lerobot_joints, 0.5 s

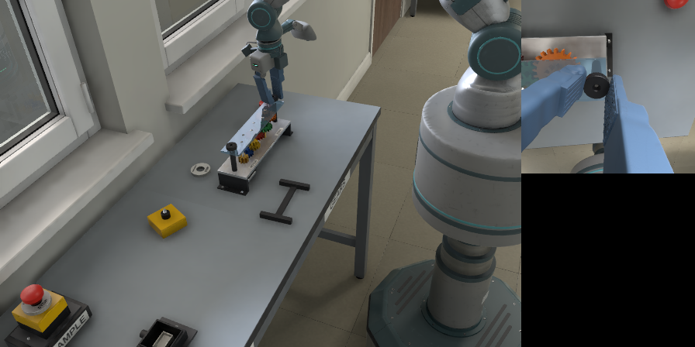R joints -20 37 103 -7 41 -153, 547 171 131, 0 -9 -100, -2 -100 9, 25. Torso joints 170. Base. Camera -342 1108 858, 57 -55 -61, -73 -68 -8
{"j1.pos": -20.4, "j2.pos": 37.4, "j3.pos": 103.0, "j4.pos": -7.1, "j5.pos": 41.3, "j6.pos": -153.3, "grip.pos": 28, "t1.pos": 169.9, "forward.pos": 0.0, "left.pos": 0.0, "turn_left.pos": 0.0}

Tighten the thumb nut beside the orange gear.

{"j1.pos": -20.1, "j2.pos": 38.1, "j3.pos": 101.8, "j4.pos": -4.2, "j5.pos": 44.3, "j6.pos": -119.5, "grip.pos": 0, "t1.pos": 169.9, "forward.pos": 0.0, "left.pos": 0.0, "turn_left.pos": 0.0}
